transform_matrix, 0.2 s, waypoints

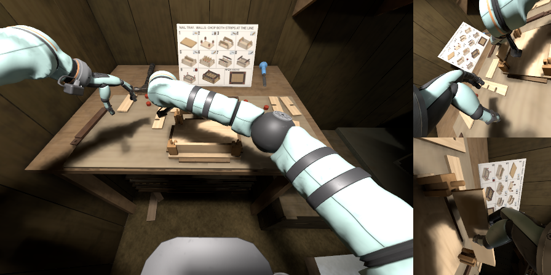R 590 20 110, 4 -62 -79, 100 0 4, 4, tips 13 30 104, 20 46 105, 5 47 105. L 515 269 183, 1 -1 -100, -87 50 -1, 66, tips 12 0 105, 20 -79 105, 6 -79 105. Base. Head 1 42. Camera 154 3 462, 63 1 -77, 1 -100 0
right matrix: 0.025 0.999 0.037 0.590 0.788 0.003 -0.615 0.020 -0.615 0.044 -0.787 0.110; gripper: 0.004; thumb: 0.013 0.030 0.104; index: 0.020 0.046 0.105; middle: 0.005 0.047 0.105
left matrix: -0.500 -0.866 0.006 0.515 -0.866 0.500 -0.007 0.269 0.003 -0.009 -1.000 0.183; gripper: 0.066; thumb: 0.012 0.000 0.105; index: 0.020 -0.079 0.105; middle: 0.006 -0.079 0.105
base: 0.000 0.000 0.000
head: 0.009 0.733

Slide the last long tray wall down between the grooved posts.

right matrix: 0.025 0.999 0.036 0.591 0.794 0.003 -0.608 0.021 -0.608 0.044 -0.793 0.105; gripper: 0.000; thumb: 0.015 0.048 0.097; index: 0.018 0.038 0.102; middle: 0.005 0.038 0.101
left gripper: 0.067; thumb: 0.013 0.001 0.104; index: 0.020 -0.078 0.105; middle: 0.006 -0.078 0.105
head: 0.011 0.733
